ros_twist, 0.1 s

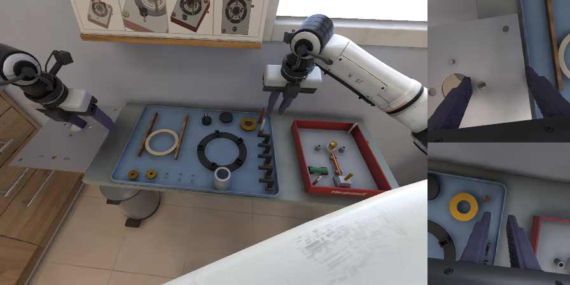R 501 -366 105, 25 -12 -96, -42 -91 1, 26. L 632 169 89, 28 -13 -95, -43 -90 0, 81. Base. Head -20 52. Camera 141 -25 515, 58 -21 -79, -34 -94 0

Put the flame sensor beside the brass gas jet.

right_twist: {linear: {x: 0.081, y: 0.057, z: -0.043}, angular: {x: -0.01, y: -0.11, z: 0.04}}
right_gripper: {position: 0.026}
left_twist: {linear: {x: 0.000, y: 0.000, z: 0.000}, angular: {x: 0.00, y: 0.00, z: 0.00}}
left_gripper: {position: 0.071}
cmd_vel: {linear: {x: 0.000, y: 0.000}, angular: {z: 0.00}}
head: {pan: 0.00, tilt: 0.00}
